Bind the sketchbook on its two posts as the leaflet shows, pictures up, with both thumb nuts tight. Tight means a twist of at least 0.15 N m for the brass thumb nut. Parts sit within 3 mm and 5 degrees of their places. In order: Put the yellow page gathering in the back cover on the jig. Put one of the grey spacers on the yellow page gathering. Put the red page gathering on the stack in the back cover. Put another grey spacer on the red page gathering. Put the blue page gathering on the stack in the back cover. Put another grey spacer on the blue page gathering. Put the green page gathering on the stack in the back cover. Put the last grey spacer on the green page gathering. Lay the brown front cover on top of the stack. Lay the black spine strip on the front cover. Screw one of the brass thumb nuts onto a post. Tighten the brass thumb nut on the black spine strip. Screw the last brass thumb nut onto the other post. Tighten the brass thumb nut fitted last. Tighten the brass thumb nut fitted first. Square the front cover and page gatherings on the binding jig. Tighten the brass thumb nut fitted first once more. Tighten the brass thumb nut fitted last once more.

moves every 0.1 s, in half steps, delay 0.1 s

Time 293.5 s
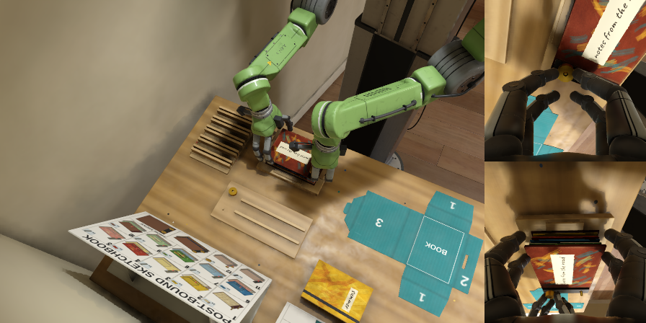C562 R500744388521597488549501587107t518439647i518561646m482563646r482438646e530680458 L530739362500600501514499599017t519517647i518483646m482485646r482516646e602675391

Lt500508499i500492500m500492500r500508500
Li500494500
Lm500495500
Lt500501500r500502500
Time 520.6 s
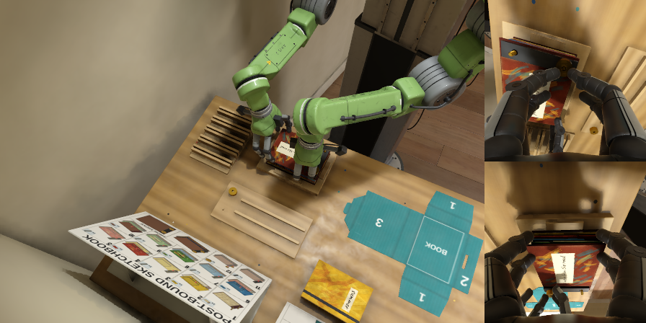C562 R500743388521597487549501587084t518450647i518550647m482555646r482446646e530680458 L521738364500600499475499403008t519510647i518485647m482471647r482529647e593684388

hold
hold
hold
Li500507498
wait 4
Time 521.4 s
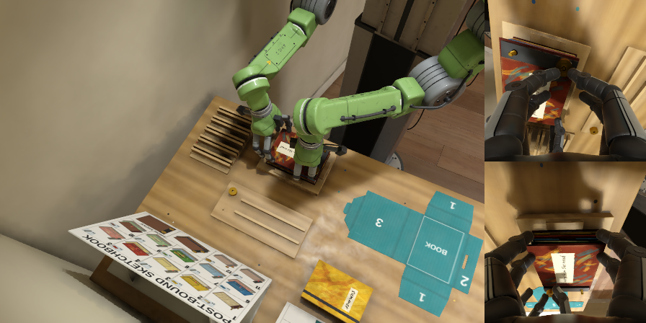C562 R500743388521597487549501587084t518450647i518550647m482555646r482446646e530680458 L521738364500600499475499403008t519510647i518485647m482471647r482529647e593684388

Li500507499
hold
hold
Li500506499
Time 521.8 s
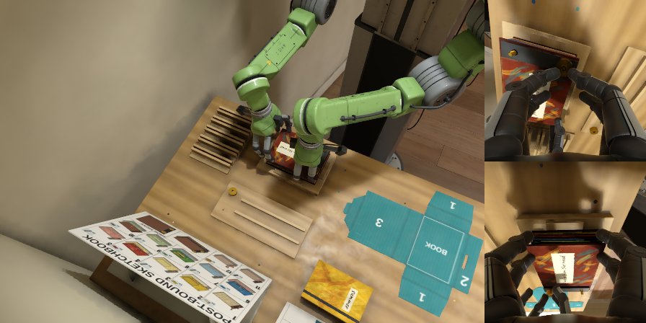C562 R500743388521597487549501587084t518450647i518550647m482555646r482446646e530680458 L521738364500600499475499403008t519510647i518485647m482471647r482529647e593684388

hold
hold
hold
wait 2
Li500507499
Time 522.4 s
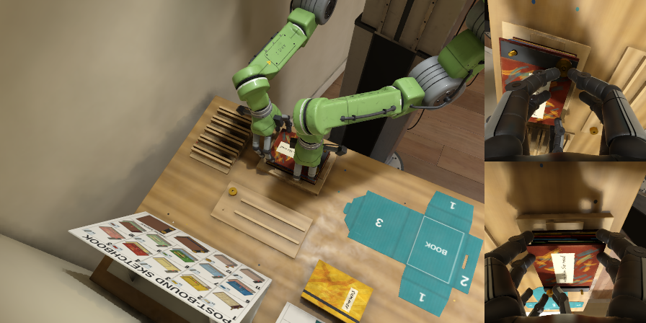C562 R500743388521597487549501587084t518450647i518550647m482555646r482446646e530680458 L521738364500600499475499403009t519510647i518485647m482471647r482529647e593684388

hold
hold
hold
Li500506498
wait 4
Li500506499
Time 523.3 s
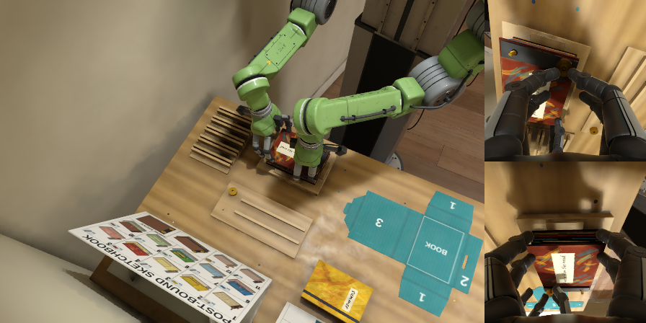C562 R500743388521597487549501587084t518450647i518550647m482555646r482446646e530680458 L521738364500600499475499403009t519510647i518485647m482471647r482529647e593684388

hold
Li500507499
hold
Lt500498500i500506499
Li500511499
hold
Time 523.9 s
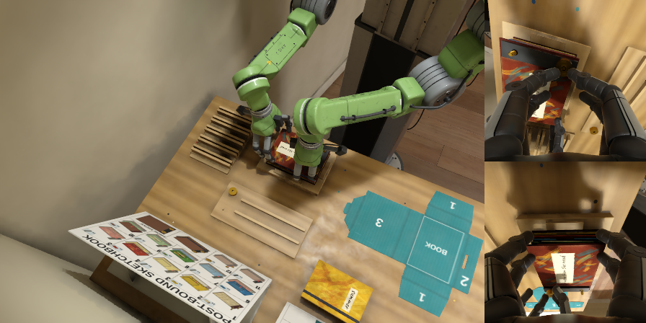C562 R500743388521597487549501587084t518450647i518550647m482555646r482446646e530680458 L521738364500600499475499403008t519509647i518485647m482471647r482529647e593684388

Li500511498
hold
Li500508498
Lt499498500i500507498
hold
Li500506498
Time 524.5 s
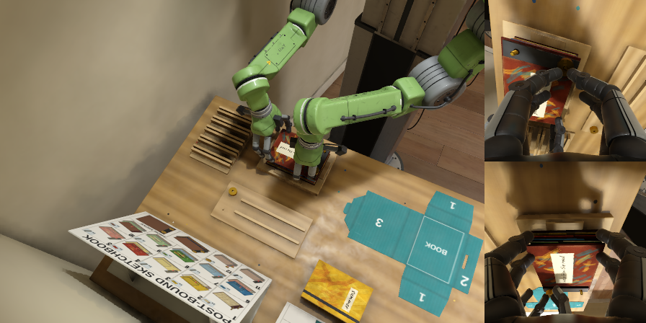C562 R500743388521597487549501587084t518450647i518550647m482555646r482445646e530680458 L520738364499600500475500403004t518509647i518488647m482471647r482529647e593684388

hold
hold
Lt501499499
Li500508499
L512520497499504498500
